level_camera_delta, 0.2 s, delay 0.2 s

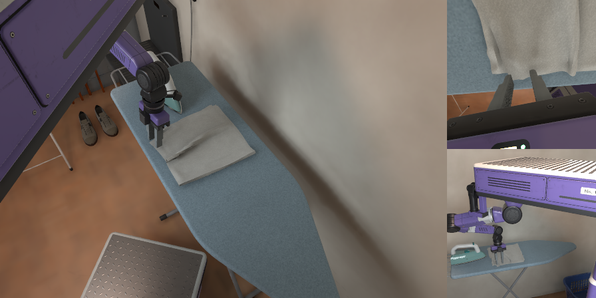R -245 905 734, -13 98 -11, 65 0 -76, 33. Camera 1814, -1 79 61, 100 1 0

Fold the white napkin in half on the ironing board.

R498500500500498500500
